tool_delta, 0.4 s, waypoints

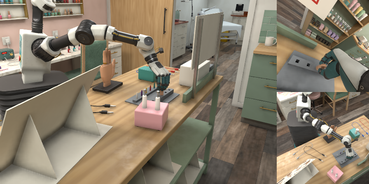R 126 429 1125, 0 100 0, 70 0 -71, 10, tips 15 34 124, 22 59 125, 4 59 126, -12 54 121, -28 55 109. Base. Camera 503, 0 38 93, 100 -1 0

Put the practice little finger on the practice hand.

R499497475500500500490t501515496i499491497m500495498r500501500l500500500 B500500500
